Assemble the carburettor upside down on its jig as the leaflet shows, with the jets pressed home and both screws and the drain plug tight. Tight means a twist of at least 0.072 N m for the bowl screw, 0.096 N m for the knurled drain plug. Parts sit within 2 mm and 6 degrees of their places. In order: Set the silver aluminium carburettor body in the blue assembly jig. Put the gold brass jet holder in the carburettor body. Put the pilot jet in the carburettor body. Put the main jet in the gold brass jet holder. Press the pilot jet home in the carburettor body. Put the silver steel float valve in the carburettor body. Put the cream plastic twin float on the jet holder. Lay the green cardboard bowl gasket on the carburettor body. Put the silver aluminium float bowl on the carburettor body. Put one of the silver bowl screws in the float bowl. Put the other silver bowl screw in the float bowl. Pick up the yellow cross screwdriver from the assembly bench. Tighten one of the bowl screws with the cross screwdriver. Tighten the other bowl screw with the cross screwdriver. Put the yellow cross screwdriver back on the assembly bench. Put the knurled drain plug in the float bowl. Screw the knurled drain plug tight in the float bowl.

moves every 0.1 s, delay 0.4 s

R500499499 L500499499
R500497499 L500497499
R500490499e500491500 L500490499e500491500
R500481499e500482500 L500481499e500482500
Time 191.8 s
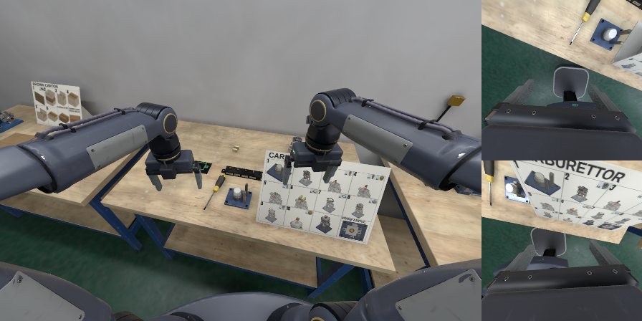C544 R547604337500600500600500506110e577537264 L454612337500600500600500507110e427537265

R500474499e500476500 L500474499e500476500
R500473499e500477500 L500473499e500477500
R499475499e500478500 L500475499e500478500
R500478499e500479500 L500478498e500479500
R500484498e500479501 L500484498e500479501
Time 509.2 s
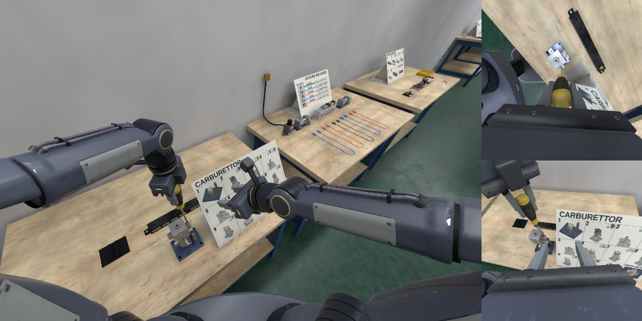C544 R490613331440564547562500579054e576536258 L451619332500600500505500600029e426536262

L500503498500522500500
L500503498500542500500
L500503498500553500500
L500503498500555500500
L500503498499555500500
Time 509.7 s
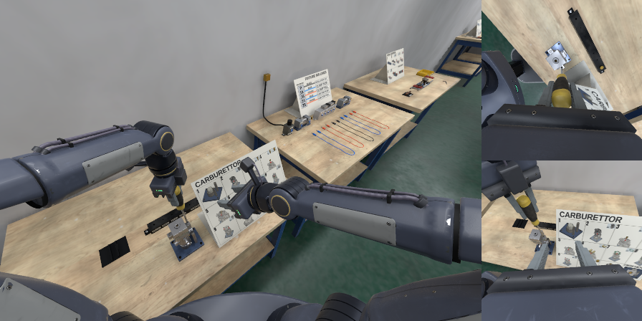C544 R490613331440564547562500579054e576536258 L451620332500600500507500600029e426536262

L500503499499555500500
L500503498499556500500
L500503498499556500500
L500503498499556500500
L499503498499556501500
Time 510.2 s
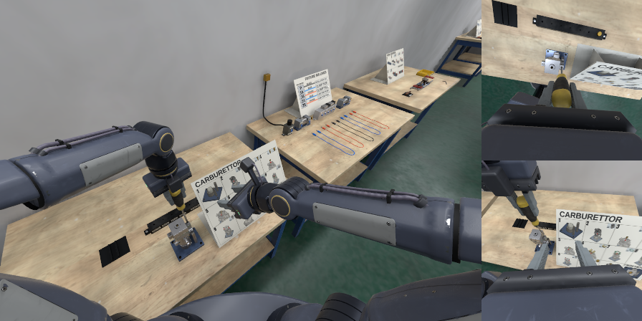C544 R490613331440564547562500579054e576536258 L451620332500600501580499560029e425537262

L499503497500557501500
L499503497500556500500
L499503498499556500500
L499503499499556501500
L500503498500556501500
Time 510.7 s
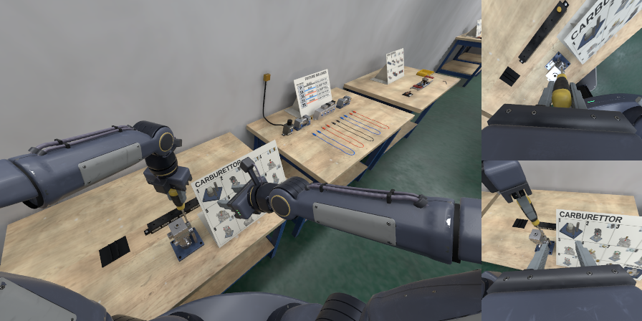C544 R490613331440564547562500579054e576536258 L451620333500600501594500467029e423537263

L500503498500557501500
L499503498500556501500
L499503498500556501500
L499503498500556501500
L499503498500557501500
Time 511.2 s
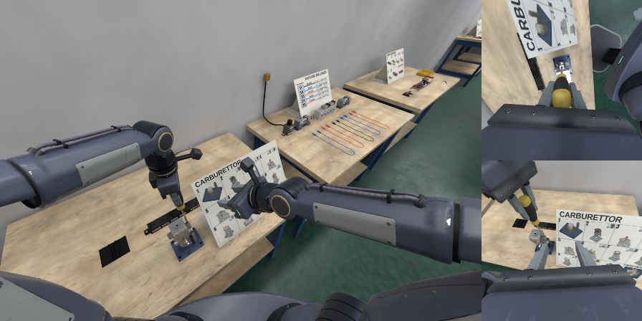C544 R490613331440564547562500579054e576536258 L451620332501600500525500403029e422538263

L499503499500556501500
L499503499500556501500
L498503499500556500500
L498503499500552500500
L499503499500534501500
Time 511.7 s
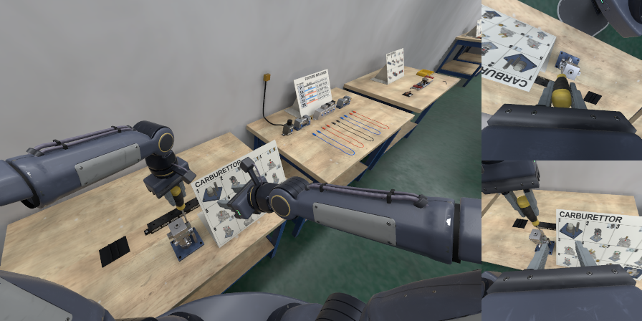C544 R490613331440564547562500579054e576536258 L452620332500600500433500425029e420539264

L499503498500513501500
hold
hold
L499503499
hold
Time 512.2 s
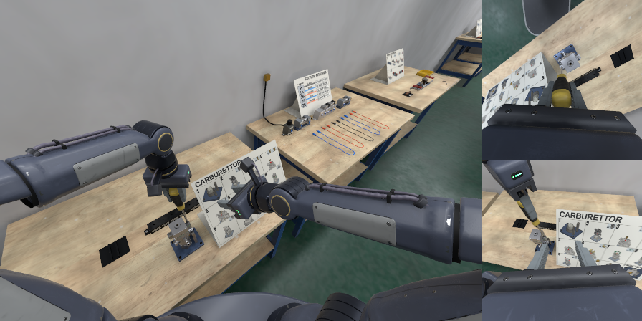C544 R490613331440564547562500579054e576536258 L452620332501600500400501503029e419539265

hold
hold
hold
hold
hold
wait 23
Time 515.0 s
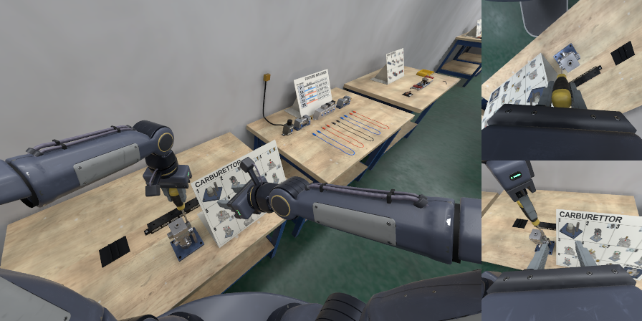C544 R490613331440564547562500579054e576536258 L451620332501600500400501505029e419539265

hold
hold
hold
hold
hold
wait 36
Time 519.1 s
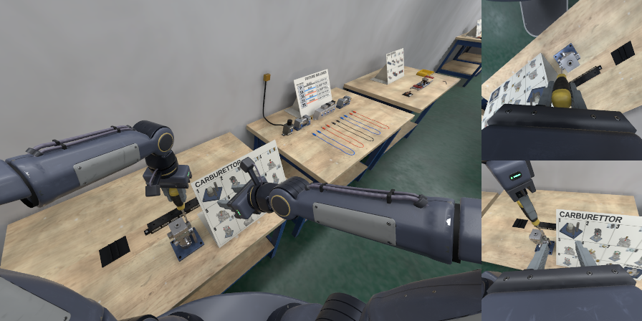C544 R490613331440564547562500579054e576536258 L451620332501600500400501505029e419539265

hold
hold
hold
hold
L499503498500500501507
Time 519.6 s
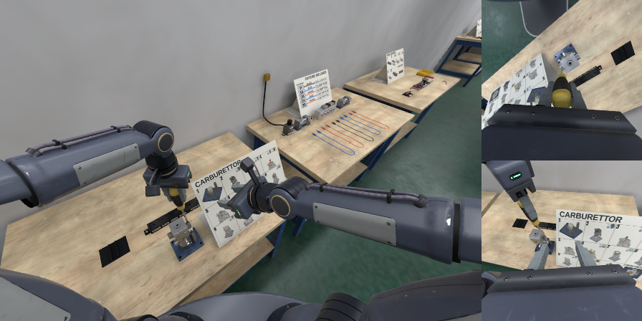C544 R490613331440564547562500579054e576536258 L451620332501600500400501505029e419539265

hold
hold
hold
hold
hold
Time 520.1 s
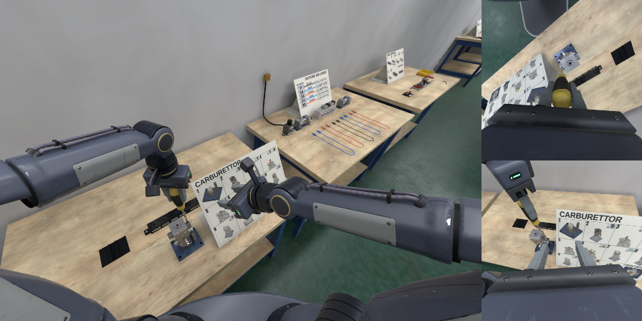C544 R490613331440564547562500579054e576536258 L451620332500600500400500505029e419539265

hold
L499501498
L499498498
L500496499
L500495499500497500500
L500496499500479500500
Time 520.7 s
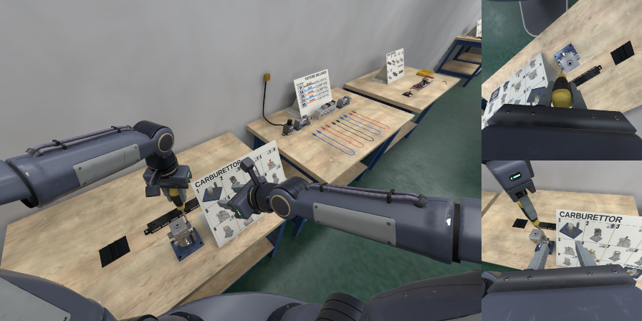C544 R490613331440564547562500579054e576536258 L451620332500600500400500505030e419539265

L500497499500458500500
L500498499500447500500
L500499499501445500500
L500499498501444500500
L501499498500444500500
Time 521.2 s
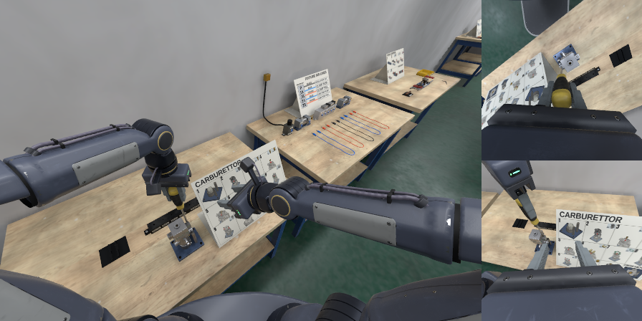C544 R490613331440564547562500579054e576536258 L451619332500600499400500494030e419539264

L501500499499446500500
L501500500499445500500
L500499499500445500500
L500499499500445500500
L500499498500445500500
